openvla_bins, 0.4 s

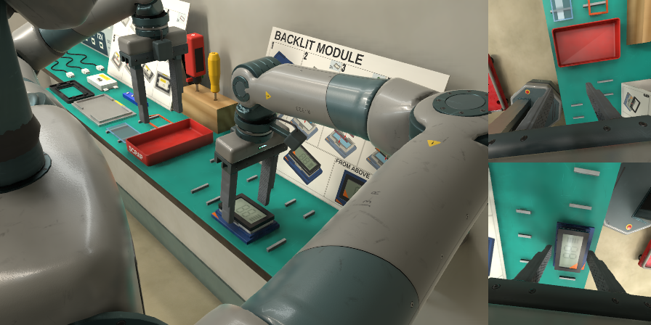R 4 82 879, -8 80 59, -77 33 -54, 76. L -176 -109 989, 1 86 51, 78 -33 54, 70. Camera 550, -1 -86 -50

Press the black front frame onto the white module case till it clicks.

128 120 123 128 128 128 152 128 128 128 128 128 128 139
